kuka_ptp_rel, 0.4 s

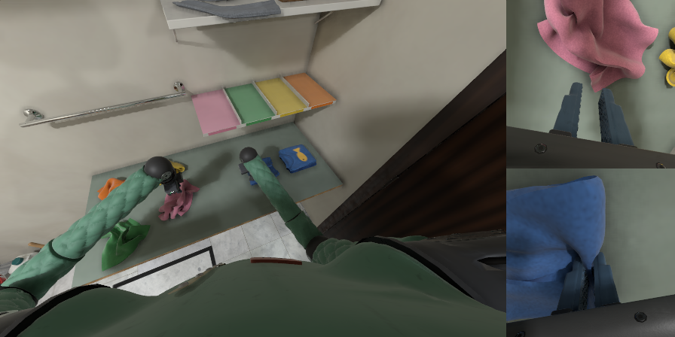R joints 10 7 -26 100 3 -98 13, 677 -76 779, 19 -6 -98, -22 97 -10, 9. L joints 12 48 -35 127 38 -97 -28, 555 276 911, 17 4 -98, 96 22 18, 20. Torso joints 854. Base. Head -9 54. Camera 130 -7 1603, 57 -9 -82, -15 -99 0

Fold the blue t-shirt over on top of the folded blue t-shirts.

R: PTP_REL {A1 -0.27, A2 0.21, A3 0.25, A4 1.26, A5 0.15, A6 -0.09, A7 -0.01}
R: GRIP(4.1)
